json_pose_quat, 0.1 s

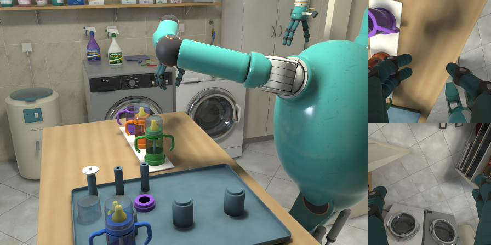R 336 -284 338, 0 0 -100, 0 100 0, 126, tips 0 -75 146, 12 74 147, -12 74 147. L 517 280 196, 0 1 -100, -7 -100 -1, 51, tips 0 34 145, 12 -34 146, -12 -34 146. Base. Camera -595 1083 580, 73 -57 -37, -62 -79 0
{"right": {"position": [0.336, -0.284, 0.338], "rotation": [0.002, 0.000, 1.000, 0.001], "gripper": 0.126, "thumb": [0.000, -0.075, 0.146], "index": [0.012, 0.074, 0.147], "middle": [-0.012, 0.074, 0.147]}, "left": {"position": [0.517, 0.280, 0.196], "rotation": [0.003, -0.999, 0.035, 0.000], "gripper": 0.051, "thumb": [0.000, 0.034, 0.145], "index": [0.012, -0.034, 0.146], "middle": [-0.012, -0.034, 0.146]}, "base": [0.000, 0.000, 0.000]}

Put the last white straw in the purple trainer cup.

{"left": {"position": [0.490, 0.325, 0.196], "rotation": [0.001, -1.000, 0.016, 0.002], "gripper": 0.041, "thumb": [0.000, 0.031, 0.145], "index": [0.012, -0.031, 0.146], "middle": [-0.012, -0.031, 0.146]}}
